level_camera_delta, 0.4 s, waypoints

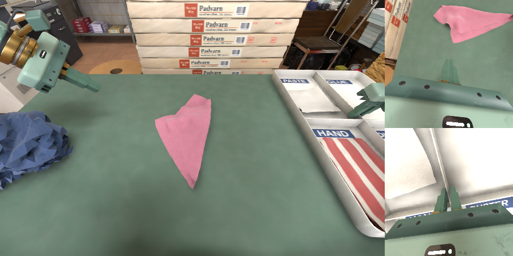R 544 355 383, 1 97 25, 100 0 -6, 10. L -253 227 349, 57 77 28, 0 34 -94, 0. Base. Head 0 48. Camera 1206, 0 74 67, 100 0 0

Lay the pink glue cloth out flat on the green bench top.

R499499499501501500508 L500500500 B500500500 E500500
